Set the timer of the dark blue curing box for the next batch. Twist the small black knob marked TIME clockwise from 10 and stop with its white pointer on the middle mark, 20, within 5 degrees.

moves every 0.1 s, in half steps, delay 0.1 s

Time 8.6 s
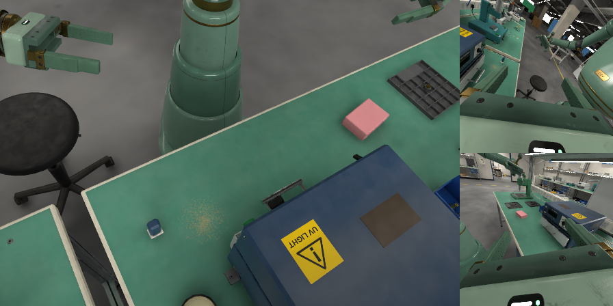C558 R458600357599514502507465407110e403559421 L581584397408516465461468586110e613553483

hold
R500502500 L500502500
R500510500e494504498 L500510500e500510500
R500520500e490512497 L500520500e503522500
R499532502e490524497 L499532502e504532501
R500540500e492530494 L500540500e503538500
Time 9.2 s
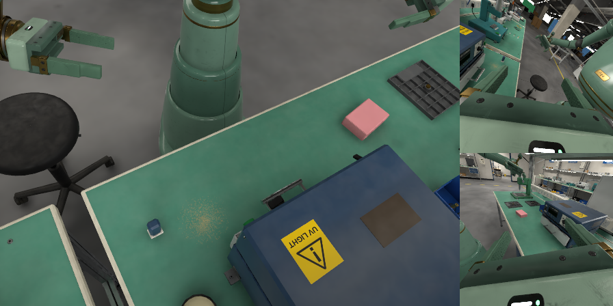C558 R458603357599514502507465407110e402561421 L581587397408516465461468586110e613555483

R500548500e497536492 L500548500e500542497
R500550500e499538492 L500552500e498544496
R500546500e498538496 L500546500e500542500
R500540500e497536497 L499540502e502542501
R499540502e497536497 L500538503e502540501
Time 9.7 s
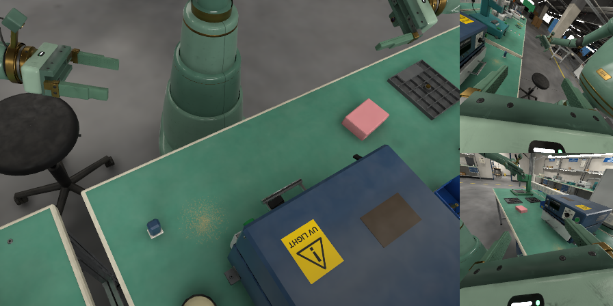C558 R458616357599514502507465407110e401571419 L581600397408515465461468586110e613567482

R499538502e496536499 L502538501e503540503
R500540500e497538497 L500542500e503542500
R500540500e498538499 L500542500e503542500
R500540500e498536499 L500540500e503540500
R500538500e497536497 L500538500e504540501
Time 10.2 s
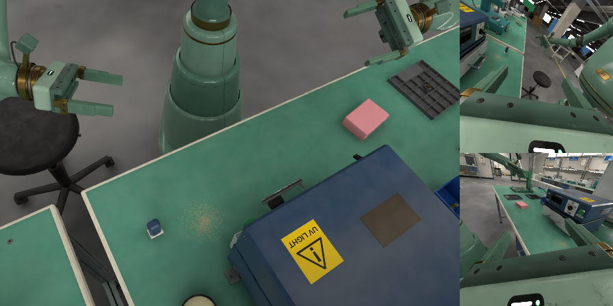C558 R458628357599514502507465407110e401581418 L581612397408515465461467586110e614578482

R500542500e497538497 L500542500e503542503
R499542502e498538499 L502542501e503544503
R500540503e498538499 L500540503e503542503
R502536501e498536499 L499536502e504540501
R500538500e497536497 L500536500e504540501
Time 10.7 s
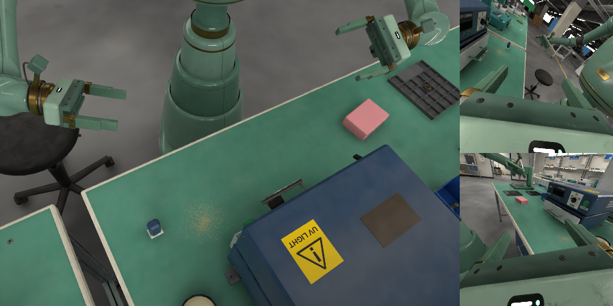C558 R458639358599514502507465407110e400591417 L581623397408516465461468586110e615590483

R500540500e497536497 L500538500e504542501
R500540500e498536499 L500540500e504542501
R499538502e498536499 L500538500e504540501
R499532502e494532500 L500532500e507538504
R500520500e492524501 L500520500e508534506
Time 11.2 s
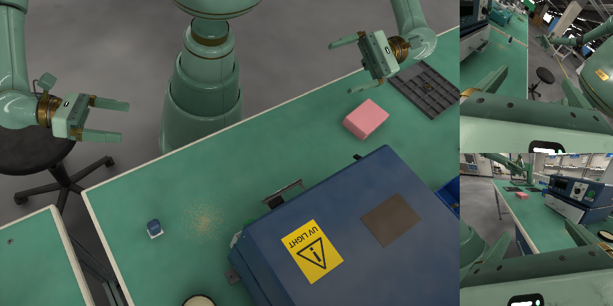C558 R458650358599515502507465407110e400601417 L581634397408516465461467586110e616601483

R500510500e494512500 L499510502e506520505
L499502502
hold
hold
hold
